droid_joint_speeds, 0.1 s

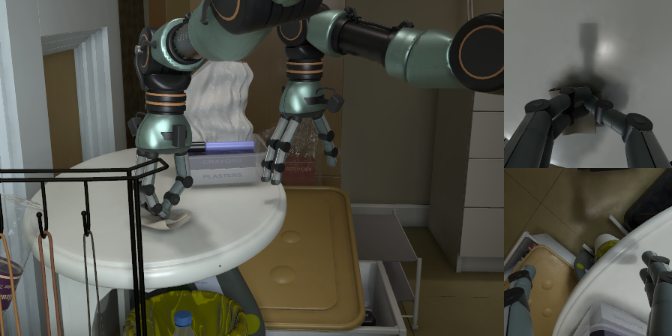R joints 28 -11 73 -10 -101 -87, 559 -155 700, 0 0 -100, 0 100 0, 126, tips 0 -75 146, 12 74 147, -12 74 147. L joints 50 -16 27 -15 -80 107, 620 89 666, 0 9 -100, 3 -100 -9, 0, tips 0 4 143, 12 -5 144, -12 -5 145. Torso joints 619. Camera -133 576 973, 72 -64 -27, -67 -75 0

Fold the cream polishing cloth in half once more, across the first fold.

[0.00, 0.00, 0.00, 0.00, 0.00, 0.00, 0.00, 0.000, 0.000, 0.000, 0.000, 0.000, 0.000, 0.000, 0.000, 0.000, -0.10, -0.04, 0.33, -0.08, -0.24, -0.04, 0.98, 0.000, 0.039, 0.015, 0.000, -0.031, 0.010, 0.000, -0.038, 0.010, 0.001]
